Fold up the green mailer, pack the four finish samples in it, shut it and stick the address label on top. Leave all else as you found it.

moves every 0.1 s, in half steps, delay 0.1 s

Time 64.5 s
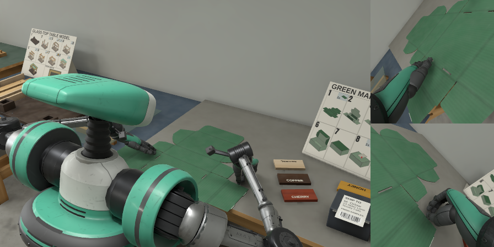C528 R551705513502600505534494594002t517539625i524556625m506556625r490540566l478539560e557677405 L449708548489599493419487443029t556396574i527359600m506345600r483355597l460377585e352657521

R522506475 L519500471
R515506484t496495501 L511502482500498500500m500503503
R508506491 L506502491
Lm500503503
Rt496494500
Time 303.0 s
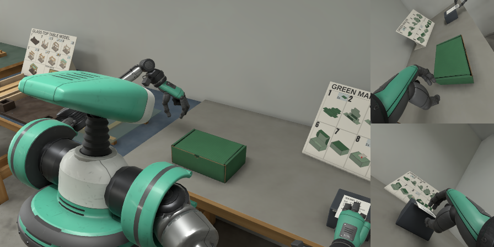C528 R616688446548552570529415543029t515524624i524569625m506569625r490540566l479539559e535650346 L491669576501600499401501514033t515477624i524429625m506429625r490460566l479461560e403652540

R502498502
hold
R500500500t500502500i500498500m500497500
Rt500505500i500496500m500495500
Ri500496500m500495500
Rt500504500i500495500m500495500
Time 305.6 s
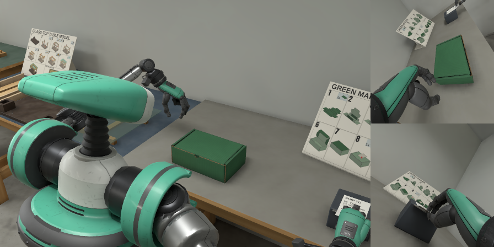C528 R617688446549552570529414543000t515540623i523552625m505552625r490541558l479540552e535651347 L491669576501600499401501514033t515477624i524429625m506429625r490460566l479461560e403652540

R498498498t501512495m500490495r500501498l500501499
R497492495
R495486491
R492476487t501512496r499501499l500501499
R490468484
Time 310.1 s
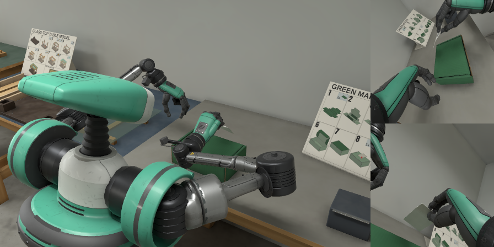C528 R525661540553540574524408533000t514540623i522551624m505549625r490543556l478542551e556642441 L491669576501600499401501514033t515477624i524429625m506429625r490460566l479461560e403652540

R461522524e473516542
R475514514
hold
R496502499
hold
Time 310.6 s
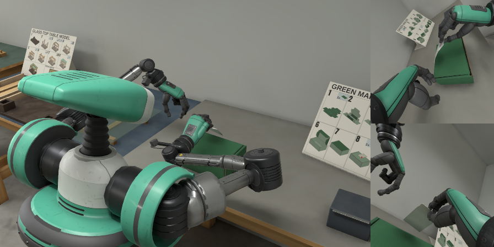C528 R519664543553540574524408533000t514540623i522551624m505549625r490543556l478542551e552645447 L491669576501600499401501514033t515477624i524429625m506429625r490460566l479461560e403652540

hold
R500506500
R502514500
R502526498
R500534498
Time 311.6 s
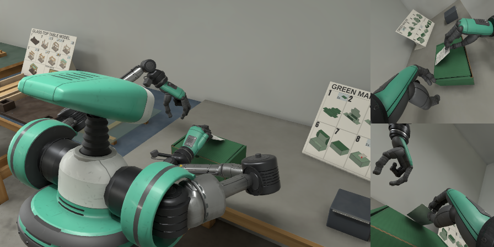C528 R519675541553540574523408533000t514540623i522551624m505549625r490543556l478542551e551650448 L495670574500600499401501514033t515477624i524429625m506429625r490460566l479461560e405652540

R492524488 L593516455e560498494
R492524488 L604520449
R493524491 L602522448
R495518493 L597520452
R497514495 L589520454
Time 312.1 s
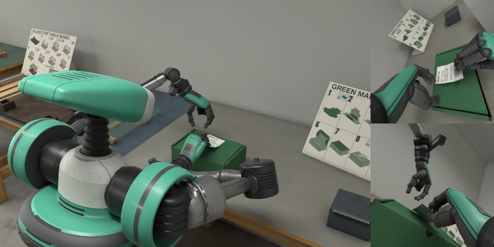C528 R517681539553540574523408533000t514540623i522551624m505549625r490543556l478542551e550654448 L520675561500600500401500514033t515477624i524429625m506429625r490460566l479461560e423652536

L566524467
L540528478
L516532490
L503534496
L496532497
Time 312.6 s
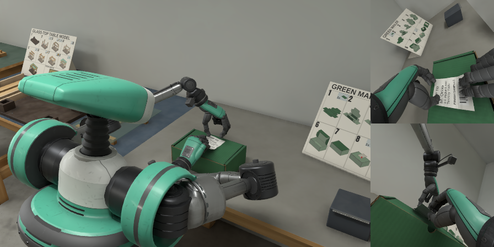C528 R517682539553540574524408533000t514540623i522551624m505549625r490543556l478542551e550654448 L529683556500600500401500514033t515477624i524429625m506429625r490460566l479461560e430654533

L495526493
L490514486e481508507
Rt499513495i500495498m500491495 L485514479
L482516477500500502500
R500500500 L482516477
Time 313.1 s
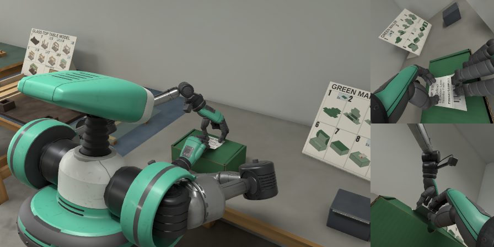C528 R517682538553540574523408533000t513540623i523551624m506550625r490543556l478542551e550654448 L527685553501600501401501513031t511475623i523429625m506429625r490460566l479461560e426656534

Ri499496499 L483516479t505503502
L488516486t506505502
L491516490t507506502m500500501
Lt509508502
hold
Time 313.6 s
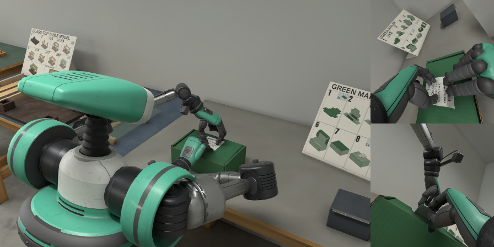C528 R517683538553540574524409533000t513540623i523551625m506550625r490543556l478542551e550654448 L525685550501600501401501514030t512474624i524429625m506429625r490460566l479461560e423657535

Lt508508501
Lt507507501
Rt500510496i499497498m500493496 Lt507508501
Rt500503499i500499500m500498499
R500496500t500499500i500501500m500501500 Lm500498500
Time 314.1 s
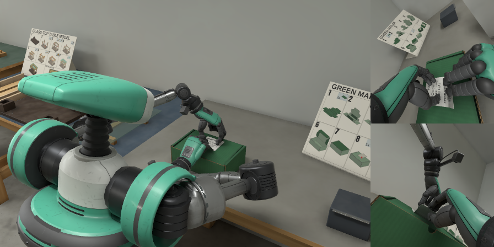C528 R517683538553540574524409533000t513539623i523551625m506550625r490543556l478542551e550654448 L525685550501600501401501514034t518478624i524429625m506430625r490460566l479461560e423657535

Rt500499500i500501500m500502500 Lt502505501m500498501
R500496500t500501500m499500500 Lt501504501
R498496498t500501499i500501500m500501500 Lt498497500i500501500m500501500r500500499l500500499
R497496495t500498499i500504500m500504500 Lt497491498i500504499m500504499r500500497l500500498
R493496491t501494500i500509501m500511500r500499502l500499501 Lt498486497i500506499m500506499l501500497
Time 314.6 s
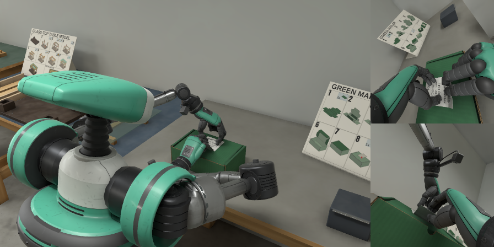C528 R516682538553540574523408533004t513534624i523553625m506552625r490543556l478542551e550654448 L525685550501600501401501514034t518478625i523429625m506431625r490460565l479461559e423658535

R490498484t502494500i500509501r500498506l501497503 L498516502t498488497m500504499r500500497
R487498482m500506500r500499504l501498506e497496504 Lt499493499i500503500m500501500r500500497l501500497
R485498479t501499499r500497504l500499504 Lt499501501i500499501m500497501r500500497
R483498481t501502499r500498504l500500502 Lt499504501i500496501m500496501r500500497l500500498
R483500481l500500502 Lt498505501i500495501m500496501r500499498l500499498
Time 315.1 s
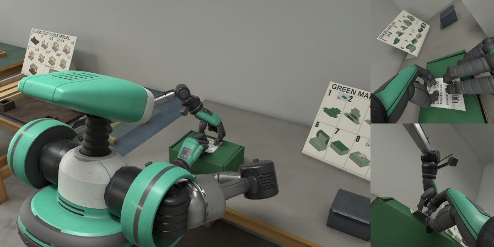C528 R514681534554540574523408532022t515524625i523562626m506562625r490539562l478540556e550654448 L525685549501600500401501514018t518468623i523436624m506434624r490460561l479460555e423658535

R483498479t501505499 Lt497506501i500495501m500496501l500499499
R483498479t500505499r500500502e501514496 Lr500499501l500500501
R487498484t500506499r500501501l500500502e499520494 Lt497504501i500496501
R488498486t499506499r500501501e499518494 Lt497504501i500496501r500500503l500501502
R491498490500500500500t499507499r500501501l501500501e499510496 Lm500498501l500500502
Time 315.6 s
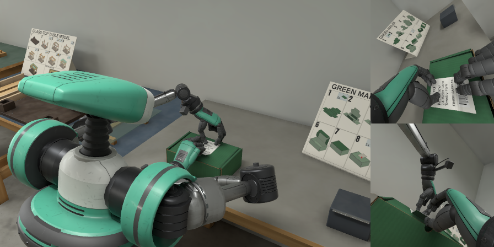C528 R511681531554540574523408532021t516526625i523562626m506562625r490540565l478540559e550657447 L525685549501600500401501514025t517473623i523433624m506432624r490459561l479460556e423658535

Lr500500502
Rt499506498l501499501
Lr500500501l501501501
Rt499505498
L494516499t498504501r500500501
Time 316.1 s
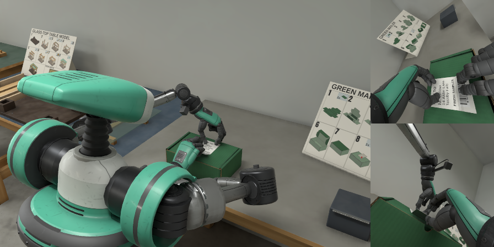C528 R511681530554540574523408532017t516529624i523562626m506562625r490540566l479539560e550658447 L525685549501600500401501514026t517473623i523433624m506431624r490459564l479461558e423658535

Rt499504499 L491516494l500500501
Rt499503499 L484516485
L479518480500498502500
Rt500499501 L479518478
L481518479
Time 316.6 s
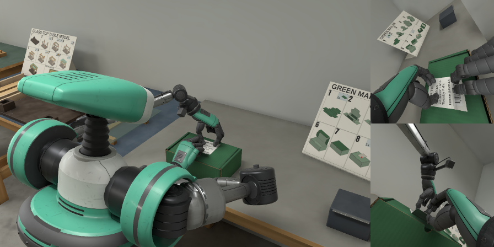C528 R510681530554540574523408532014t515532623i523562626m506562625r490540566l479539560e550658447 L522685546502600501401502512030t515475624i523430625m506430624r490459564l479461559e418659536

Rt500499501 L485520481
L490520488
L493522493
L495524495
R498500500 L495524495
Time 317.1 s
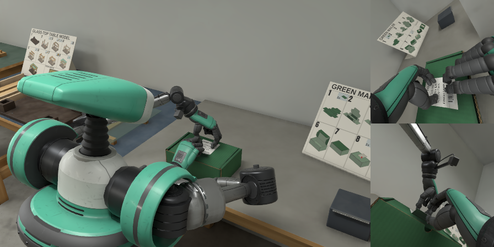C528 R510681530554540574523408532015t515531624i523562626m506562625r490540566l479539560e550658447 L520685544502600501401502512028t511473623i523430625m506430625r490459564l479461559e416660536

R497500495e501514494
R493500491e502522490
R492502488e500522490
R492500487e499518492
R492500487e499518492
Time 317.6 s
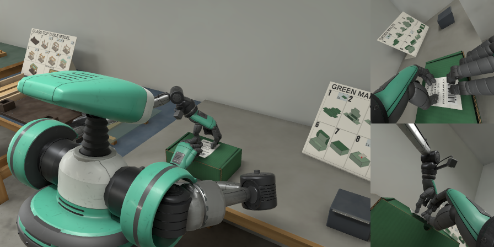C528 R508681527554540574523408532015t515531624i523562626m506562625r490540566l479539560e550662445 L520685544502600501401502512028t511473623i523430625m506430624r490459564l479461559e416660536

R490502486e499520492
R492500487e497518491
R494500489e497518491
R495500493e499516492
Re499512496
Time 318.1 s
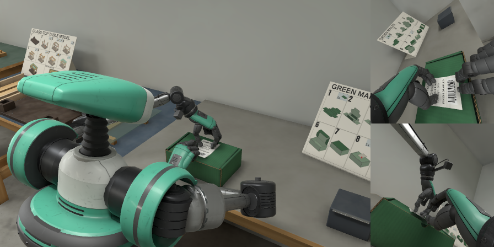C528 R506681524554540574523408532015t515531624i523562626m506562625r490540566l479539560e550667443 L520685544502600501401502512028t511473623i523430625m506430624r490459564l479461559e416660536

R500500500
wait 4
R502502502
hold
hold
hold
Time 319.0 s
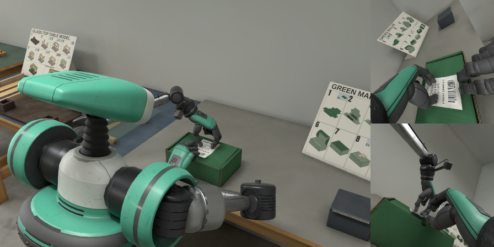C528 R506681524554540574523408532015t515531624i523562626m506562625r490540566l479539560e550667442 L520685544502600501401502512028t511473623i523430625m506430624r490459564l479461559e416660536

R519490497493500505500e514500476 L496522497
R540480493484500510500e529498450
R567466485477500516500e547476429 L496518497
R584458482472500520500t500497500i500503500m501503500e555454416 L494516497
R593454479470500521500e552440407 L491516490
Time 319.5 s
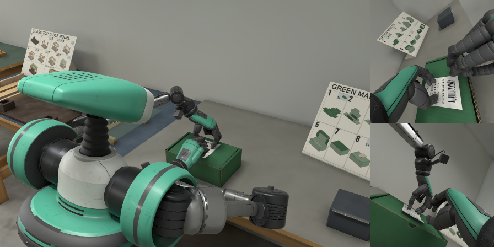C528 R518676521549556567532417545016t515531624i523562626m506562625r490540566l479539560e558663429 L520685543502600501401502512028t512473623i523430625m506430624r490459564l479461559e416660536

R597458480468500523500e543438402 L487516484
R604466483468500523500t500494500i500507500m500507500e533440400 L483514479
R612472484470500521500t500498500i500502500m500503500e523444402 L482514477
R618476487470500521500t501493500i500507500m500507500e513450409 L480514476
R616478487470500521500t501498500i500502500m500502500e504458426 L480514474
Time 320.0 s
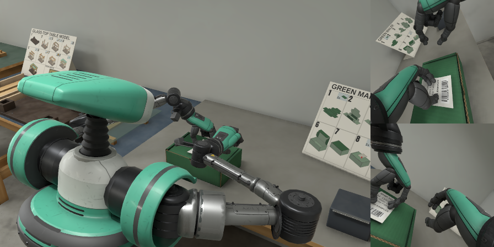C528 R545668515535580548546440565028t515525624i523568626m507569625r490540566l479539560e565648405 L517685539502600501401501512029t513474624i523430625m506430625r490459564l479461559e412661537

R610480488472500520500t500493500i500507500m500507500e499466445 L480512474
R599482488475500518500t500498500i500502500m500501500 L480512474
R577486491481500515500t500493500i500506500m500506500 L482510477
R550494494488500510500t500490500i500510500m500510500 L483504479
R523498498t500485500i500515500m500515500 L489486484
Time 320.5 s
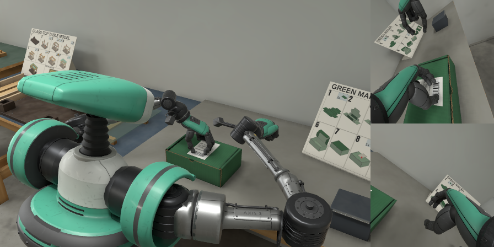C528 R567665512522592532554461575046t515516624i523578626m507578626r490540566l479539560e565642396 L512686533501600501401501513030t514475624i523430625m506430625r490459564l479461559e408662537

Rt500487500i500513500m500513500 L489466496r500500501
Rt500491500 L479454515500502500500t500501500i500499500m500499500
L462456534500504498500t500502500i500498500m500498500l500500501
L440464557499504496500t500507500i500493500m500493500r500500501e446482507
L420472576499504496500t500503500i500497500m500497500
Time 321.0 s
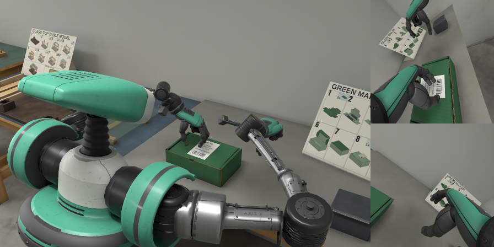C528 R568665512522592531554461575073t515503624i523590626m507590626r490540566l479539560e565642396 L505676538502600501401502515036t515479624i523427625m506427625r490459565l479461559e402658538

L413474583499506496500t500507500i500493500m500493500
L411474582499508496500t500503500i500498500m500498500
L411474582499506496500t500508500i500493500m500493500
L411474584499506496500t500502500i500498500m500498500
L416476579498506498500t500507500i500494500m500493500
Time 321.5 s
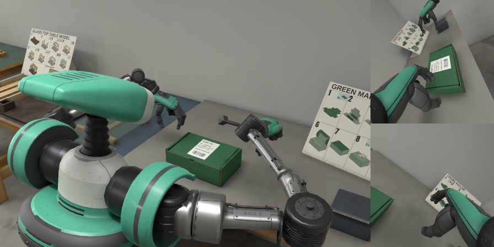C528 R568665512522592532554461575073t515503624i523590626m507590626r490540566l479539560e565642396 L482669560507600499402507520052t515487624i523419625m506419625r490459566l479461560e386656538

L425478571498506498500t500502500i500498500m500498500
L447484552498504498500t500507500i500493500m500493500
L466490533t500508500i500492500m500493500
L483496515
hold
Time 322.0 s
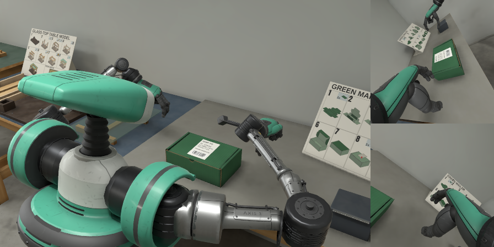C528 R568665512522592531554462575073t515503624i523590626m507590626r490540566l479539560e565642396 L470666572509600498403509523070t515496624i523410625m506411625r490459566l479461560e382654537

L500500500
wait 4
R498500498
hold
hold
hold
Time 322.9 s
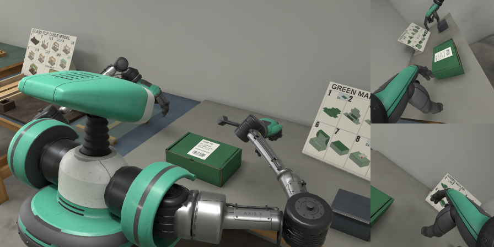C528 R567665512522592531554461575073t515503624i523590626m507590626r490540566l479539560e565642396 L470666572509600498403509523073t515497624i523409625m506410625r490459566l479461560e382654537

hold
hold
hold
hold
hold
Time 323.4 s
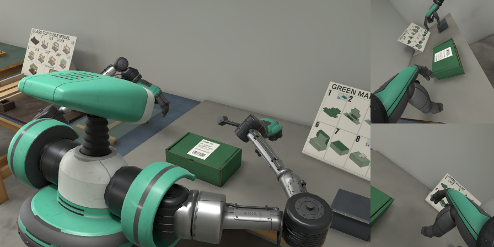C528 R567665512522592531554462575073t515503624i523590626m507590626r490540566l479539560e565642396 L470666572509600498403509523073t515497624i523409625m506410625r490459566l479461560e382654537

hold
hold
hold
hold
hold
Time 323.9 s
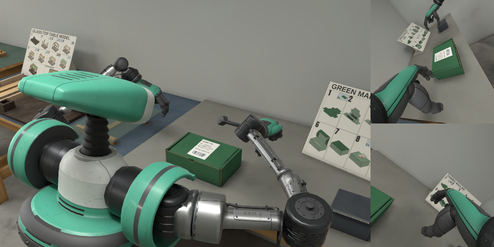C528 R567665512522592531554462575073t515503624i523590626m507590626r490540566l479539560e565642396 L470666572509600498403509523073t515497624i523409625m506410625r490459566l479461560e382654537

done
